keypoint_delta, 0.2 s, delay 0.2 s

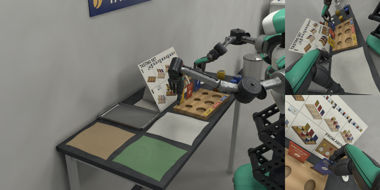R 329 720 1825, -8 99 6, -82 -10 57, 0, tips 15 41 124, 23 55 125, 6 55 125, -10 43 56, -22 42 51. L 160 654 1374, 0 100 0, -16 0 -99, 96, tips 15 12 123, 21 -106 124, 4 -106 125, -13 -107 122, -28 -104 102. Base. Camera 1676, -1 42 91, 100 3 0

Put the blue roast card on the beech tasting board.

R499503500499501499499501499t502514495i499493497m499493497r500500500l501499501 L500500500
